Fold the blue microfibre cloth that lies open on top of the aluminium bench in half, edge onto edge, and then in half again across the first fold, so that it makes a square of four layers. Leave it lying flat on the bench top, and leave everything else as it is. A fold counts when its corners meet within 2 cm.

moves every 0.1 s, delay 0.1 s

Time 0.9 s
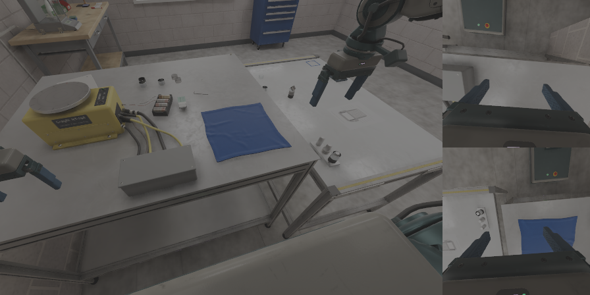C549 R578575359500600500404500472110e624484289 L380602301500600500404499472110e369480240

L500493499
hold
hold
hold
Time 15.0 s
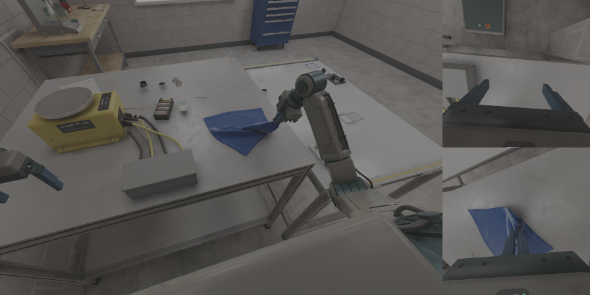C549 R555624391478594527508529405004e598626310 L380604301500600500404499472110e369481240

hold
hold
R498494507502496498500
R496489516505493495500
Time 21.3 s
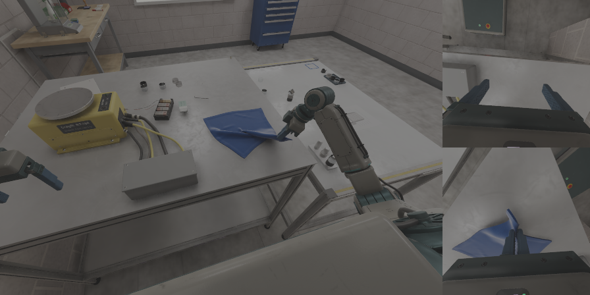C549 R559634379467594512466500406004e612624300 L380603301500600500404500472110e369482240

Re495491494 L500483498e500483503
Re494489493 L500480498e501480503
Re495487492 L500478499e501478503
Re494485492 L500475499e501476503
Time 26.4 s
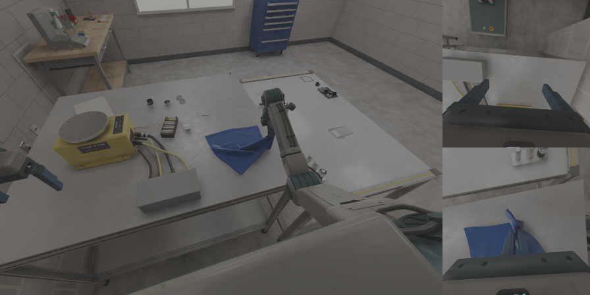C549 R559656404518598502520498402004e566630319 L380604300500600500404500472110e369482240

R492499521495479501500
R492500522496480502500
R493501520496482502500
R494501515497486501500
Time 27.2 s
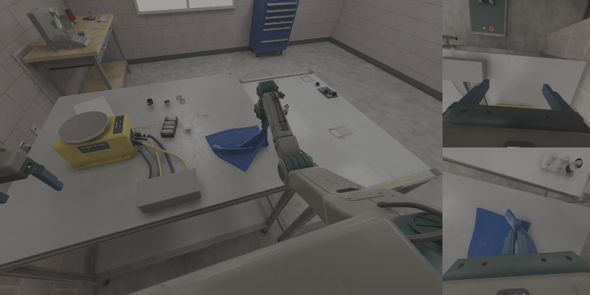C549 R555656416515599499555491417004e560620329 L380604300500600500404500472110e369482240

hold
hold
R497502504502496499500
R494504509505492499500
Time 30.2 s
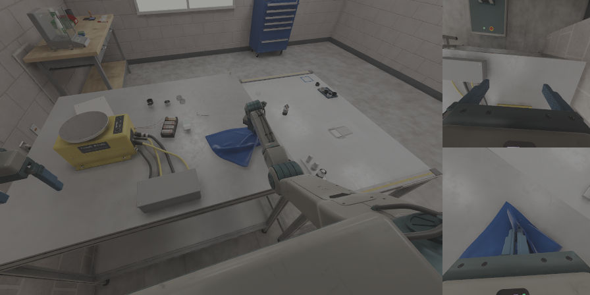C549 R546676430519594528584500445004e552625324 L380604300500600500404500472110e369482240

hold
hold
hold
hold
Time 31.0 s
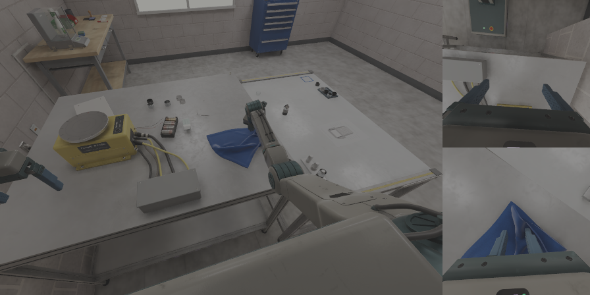C549 R547676430519594528584500445035e552625325 L380604300500600500404500472110e369482240

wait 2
R501497499
R501486497
R502473495
R502466491500501501500
R501466487500503502500
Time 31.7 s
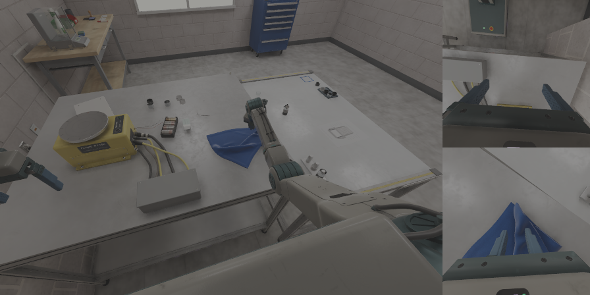C549 R547671429519594528584500445035e553626324 L380604300500600500404500472110e369481240

R499474484500509504500
R497484483500515507500
R496492481501519509500
R495496480501521510500
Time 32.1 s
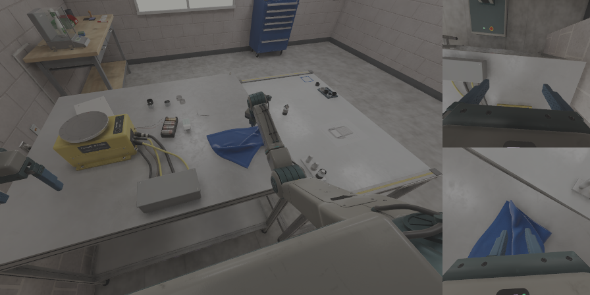C549 R546663424517595527576505436035e554628322 L380604300500600500404500472110e369482240

R494498479501521510500
R494499478500521510503
R494499478500520510500
R494500477500520511500
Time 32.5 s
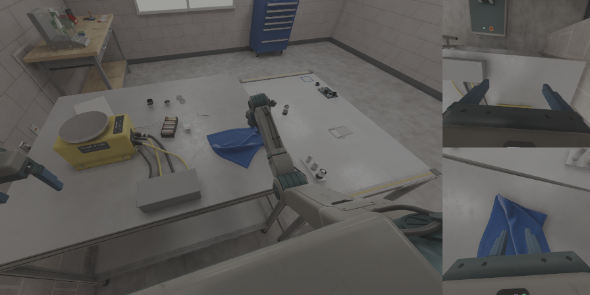C549 R544662417512596524557514419035e556631318 L380604300500600500404500472110e369482240

R494499478501521511500
R494500478501521510500
R494499479500521510500
R494499478500521510504
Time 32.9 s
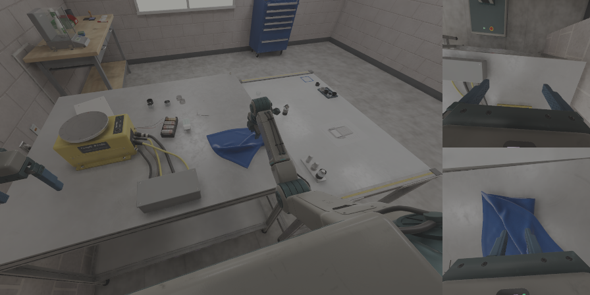C549 R542662411506597523536520409035e558635313 L380604300500600500404500472110e369482240

R494499478500521510500
R494500478501520510500
R494499479501520511500
R494499478501520511500
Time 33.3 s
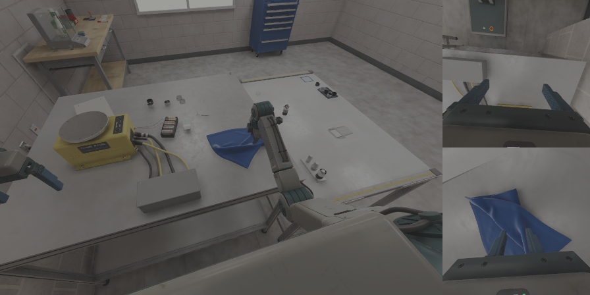C549 R539662403501597523510523403039e561639308 L380604300500600500404500472110e369482240

R495499478500521511500
R494499479500521510500
R494499479500521510500
R494499479501520510503
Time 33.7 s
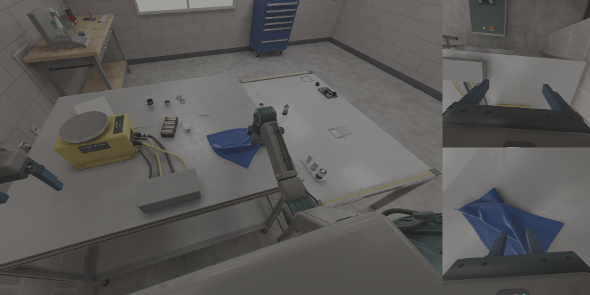C549 R537662396494597525480523405039e564642302 L380604300500600500404500472110e369482240

R494499479501520510500
R494499479501521511500
R494498479500521511500
R495499479500521511500
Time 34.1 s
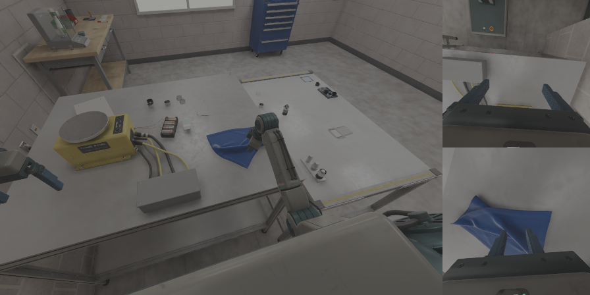C549 R535662389489595528457521412039e566645295 L380604301500600500404500472110e369482240

R495499479500520510500
R495499480501520510500
R494499479501520510500
R494499479501521510500
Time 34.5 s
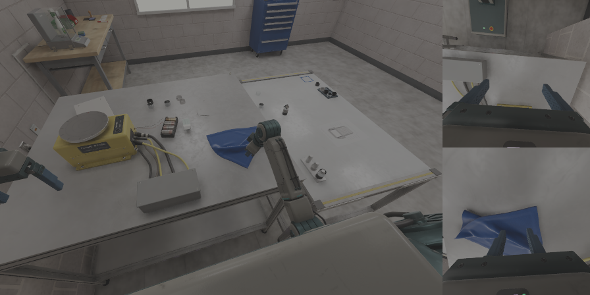C549 R533662382484593532432514428042e568648287 L380604301500600500404500472110e369481240

R494498479500521510500
R495498481500520510500
R496499484501516509500
R497499487501513507500
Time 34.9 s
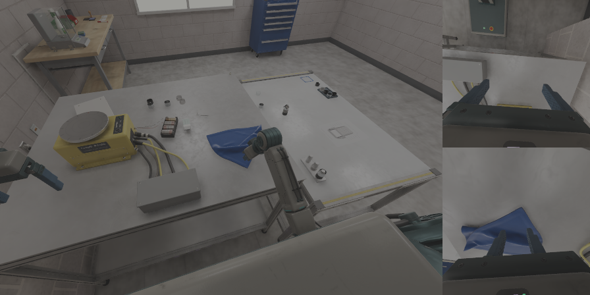C549 R531662376482592536417506444042e568651279 L380604301500600500404500472110e369482241

R498499490500509505500
R499499493500506503500
R500499496500504502500
hold
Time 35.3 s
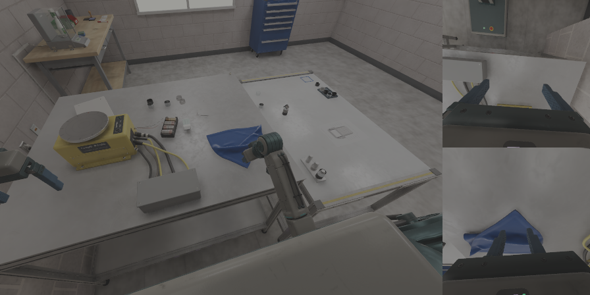C549 R530662372481590539411501455042e568652274 L380604301500600500404500472110e369482241

hold
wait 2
R501499499
R500504503500502500500
R498513510500505500500
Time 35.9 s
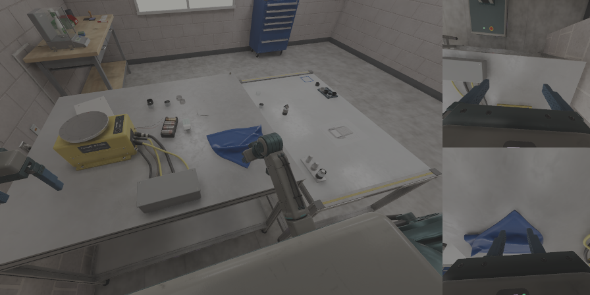C549 R530662372481590540410500457042e568652274 L380604301500600500404500472110e369482241

R496522516500509500500
R496526517500510500500
R497526514500509500500
R498523509
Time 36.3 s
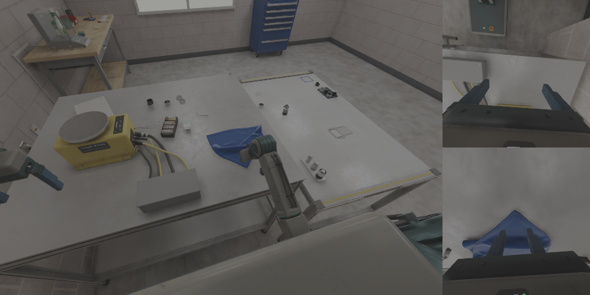C549 R528670377485590541406500466042e564652274 L380604301500600500404500472110e370482241

R499520505
R500518501
R501515499
hold
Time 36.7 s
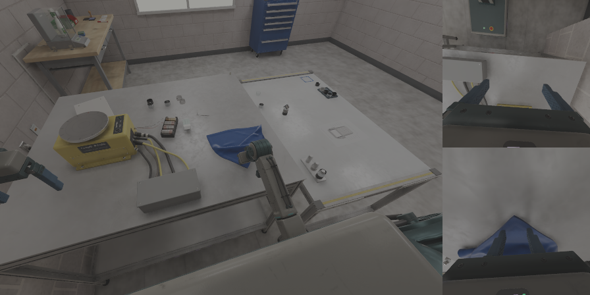C549 R528677379486590541405500469042e561653274 L380604301500600500404500472110e369482240

hold
hold
R501501500500500500493
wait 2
R501501499500500500504
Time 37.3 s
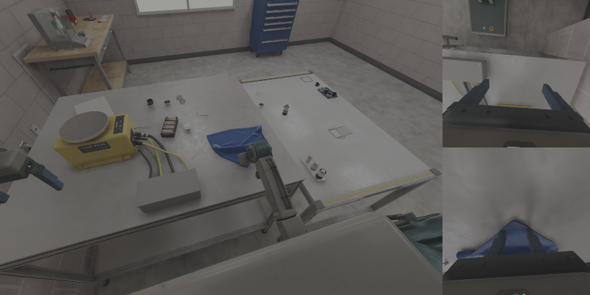C549 R528678379486590542405500469042e561653273 L380604301500600500404500472110e370482241

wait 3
R501501499500500500490
hold
hold
R502501499499500500500
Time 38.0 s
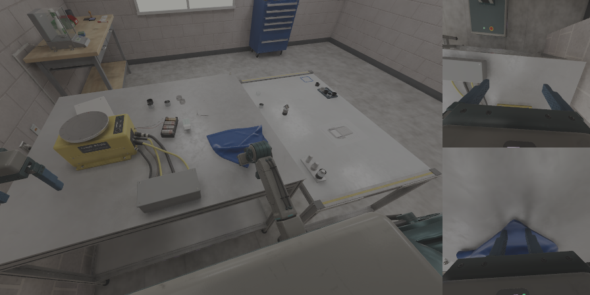C549 R528678379486590542405500469036e561653273 L380604301500600500404500472110e370482241

hold
hold
hold
R501501499500500500492
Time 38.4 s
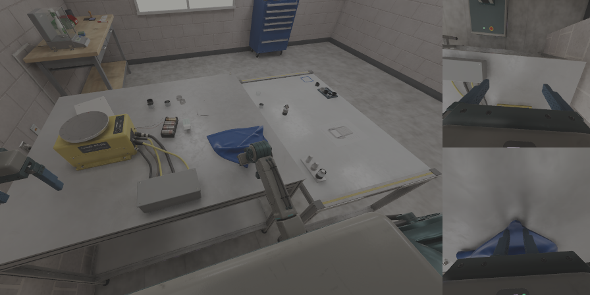C549 R528678379486590542405500469026e561653273 L380604301500600500404500472110e370482241

hold
R501501499500500500497
hold
R501501499499500500494
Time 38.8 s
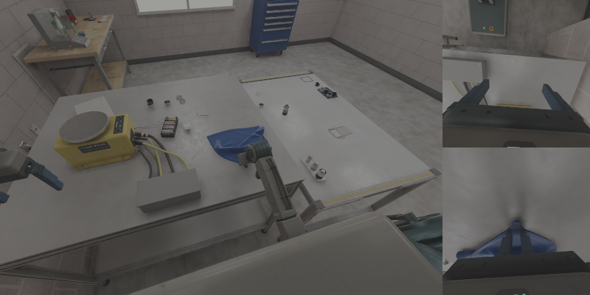C549 R528678379486590542405500469016e561653273 L380604301500600500404500472110e370482241

hold
R502501500500500500497
R502501499500500500500
hold
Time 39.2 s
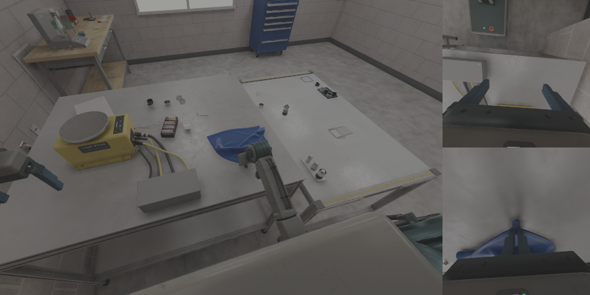C549 R528678379486590542405500469006e561653273 L380604301500600500404500472110e370482241

hold
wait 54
R498488505
R493474511
R487461519498500499495
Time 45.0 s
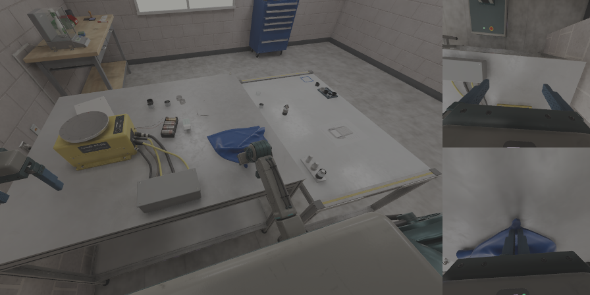C549 R527677380486590542405500469005e561653273 L380604301500600500404500472110e369482241

R482456524496500499500
R478457528494500498500
R474461530492501497500
R471467532491501497500
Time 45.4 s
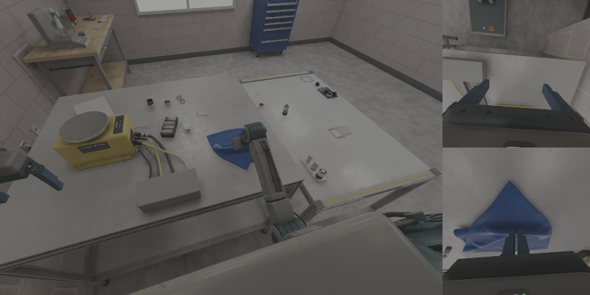C549 R522664387487591538405500469005e553649286 L380604301500600500404499472110e369481241

R469475531490501497500
R478484522
hold
hold
